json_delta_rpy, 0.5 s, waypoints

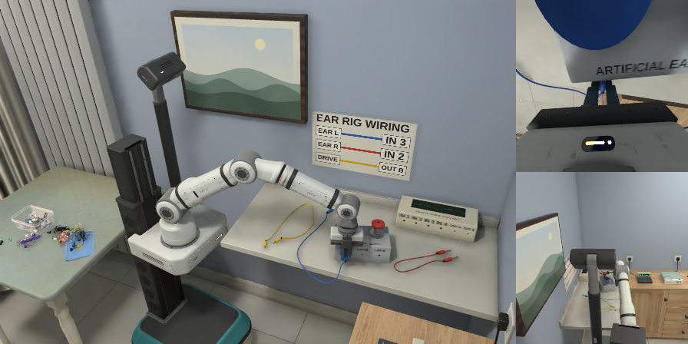R 729 168 47, 1 -1 -100, 91 42 0, 13. Base. Camera 1162 -927 1144, -50 69 -53, 83 56 -6

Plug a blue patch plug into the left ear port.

{"arm": {"position": {"x": -4.3, "y": 8.4, "z": -0.4}, "rotation": {"roll": 0.5, "pitch": 0.2, "yaw": 0.0}, "grip": 0.00}}
